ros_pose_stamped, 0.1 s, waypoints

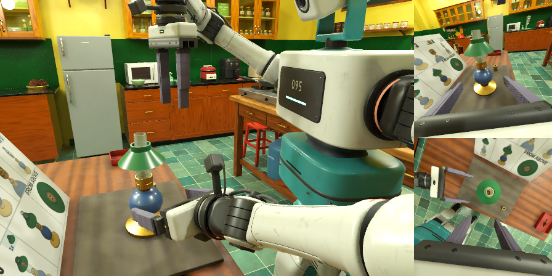R 411 -82 322, 0 0 -100, 53 -85 0, 67. L 442 42 122, 47 -81 -34, -86 -50 0, 120. Base. Camera 414 558 435, -12 -94 -31, -99 13 -1
right_pose: {position: {x: 0.4112, y: -0.0816, z: 0.3221}, orientation: {x: -0.962, y: -0.274, z: -0.002, w: 0.000}}
right_gripper: {position: 0.0672}
left_pose: {position: {x: 0.4417, y: 0.0425, z: 0.1221}, orientation: {x: 0.711, y: -0.407, z: 0.497, w: 0.288}}
left_gripper: {position: 0.1205}
base: {forward: 0.0000, left: 0.0000, turn_left: 0.000}

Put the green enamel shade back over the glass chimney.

finished: true
